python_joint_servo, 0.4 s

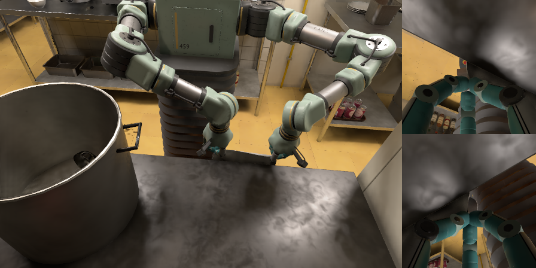R joints 96 -6 -117 88 -87 75 34, 370 101 49, -25 0 -97, -85 -48 22, 0, tips 0 -7 147, 6 4 147, -8 6 147. L joints 93 57 -114 113 -113 93 -5, 375 308 48, -25 0 -97, 82 -52 -22, 1, tips 0 6 147, 7 -4 147, -8 -6 146. Torso joints 446. Camera 960 82 693, -72 -4 -70, -9 100 3
right.servo_j([1.671, -0.109, -2.041, 1.539, -1.526, 1.304, 0.599])
right.gripper.move(0.000)
right.move_thumb(0.000, -0.007, 0.147)
right.move_index(0.006, 0.004, 0.147)
right.move_middle(-0.008, 0.006, 0.147)
left.servo_j([1.624, 0.989, -1.995, 1.971, -1.967, 1.619, -0.095])
left.gripper.move(0.001)
left.move_thumb(0.000, 0.006, 0.147)
left.move_index(0.007, -0.004, 0.147)
left.move_middle(-0.008, -0.006, 0.146)
torso.move(0.446)

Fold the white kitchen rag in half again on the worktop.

right.servo_j([1.668, -0.137, -2.082, 1.333, -1.550, 1.323, 0.444])
right.gripper.move(0.045)
right.move_thumb(0.000, 0.025, 0.124)
right.move_index(-0.031, -0.019, 0.110)
right.move_middle(0.027, -0.015, 0.112)
left.servo_j([1.619, 0.896, -1.984, 1.771, -1.955, 1.539, -0.160])
left.gripper.move(0.041)
left.move_thumb(0.000, -0.024, 0.124)
left.move_index(-0.029, 0.016, 0.111)
left.move_middle(0.025, 0.014, 0.115)
